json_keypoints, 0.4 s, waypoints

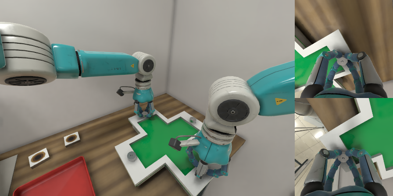R 385 -36 68, 1 0 -100, 95 -30 1, 19, tips 0 -16 122, 14 0 121, 0 16 122, -18 0 122. L 541 200 67, 0 0 -100, 29 96 0, 20, tips 0 12 121, 15 0 121, 0 -22 123, -16 0 121. Base. Head 22 31. Camera 160 33 397, 79 31 -52, 37 -93 0
{"right": {"points": [383.8, -35.8, 187.9, 366.0, -30.6, 67.8, 403.2, -42.2, 68.0], "thumb": [0.0, -16.0, 121.8], "index": [14.4, 0.0, 120.7], "middle": [0.0, 16.4, 121.7], "ring": [-18.1, 0.0, 122.1]}, "left": {"points": [541.4, 200.3, 187.0, 546.7, 219.3, 67.0, 535.2, 180.9, 67.1], "thumb": [0.0, 11.5, 120.8], "index": [14.8, 0.0, 121.1], "middle": [0.0, -21.9, 123.1], "ring": [-15.7, 0.0, 121.4]}, "base": [0.0, 0.0, 0.000], "head": [0.376, 0.548]}

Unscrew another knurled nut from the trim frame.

{"right": {"points": [381.3, -35.6, 187.9, 372.1, -41.3, 67.8, 391.8, -29.2, 68.0], "thumb": [-1.0, -6.8, 117.6], "index": [2.6, 2.0, 114.4], "middle": [-3.0, -2.3, 111.1], "ring": [0.1, 2.0, 112.9]}, "left": {"points": [536.6, 200.6, 189.0, 529.9, 210.9, 69.0, 543.1, 190.1, 69.1], "thumb": [0.0, 8.1, 118.6], "index": [0.5, -4.0, 112.8], "middle": [-1.0, 1.5, 111.1], "ring": [0.4, -4.0, 112.5]}, "base": [0.0, 0.0, -0.001]}
